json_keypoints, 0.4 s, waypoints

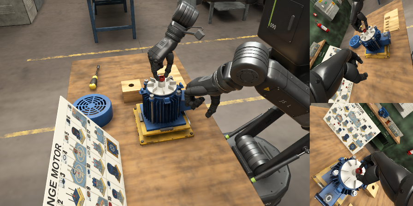R 558 57 237, 0 0 -100, 94 34 -1, 10, tips 15 29 124, 15 63 125, 7 45 63, -11 43 56, -22 42 51. L 496 291 263, 0 0 -100, -57 82 0, 21, tips 15 -21 124, 15 -72 126, 6 -43 74, -10 -40 66, -21 -39 59. Base. Camera 720 755 702, -15 -76 -64, -98 20 -1
{"right": {"points": [558.4, 57.7, 356.8, 543.9, 52.2, 236.8, 571.9, 62.4, 236.7], "thumb": [15.4, 29.2, 123.7], "index": [15.2, 63.1, 125.0], "middle": [6.7, 44.7, 62.9], "ring": [-10.5, 43.2, 55.7], "little": [-22.1, 41.6, 50.8]}, "left": {"points": [496.2, 291.4, 383.0, 484.6, 308.4, 263.0, 508.3, 274.5, 263.0], "thumb": [15.0, -21.4, 124.3], "index": [15.3, -72.3, 125.7], "middle": [6.1, -43.1, 73.8], "ring": [-9.6, -40.4, 65.7], "little": [-21.3, -39.0, 59.3]}, "base": [0.0, 0.0, 0.000]}

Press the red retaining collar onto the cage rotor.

{"right": {"points": [559.2, 56.9, 353.0, 549.3, 53.2, 233.0, 568.1, 60.0, 233.0], "thumb": [16.0, 39.4, 120.9], "index": [16.5, 53.0, 122.0], "ring": [-10.8, 43.5, 55.5], "little": [-21.4, 40.7, 51.4]}, "left": {"points": [496.2, 291.1, 383.0, 484.6, 308.4, 263.0, 508.5, 274.1, 263.0], "thumb": [14.4, -21.2, 124.3], "index": [15.2, -72.1, 125.7], "middle": [5.7, -43.5, 73.6], "ring": [-9.7, -40.4, 65.0], "little": [-21.1, -39.1, 59.4]}}
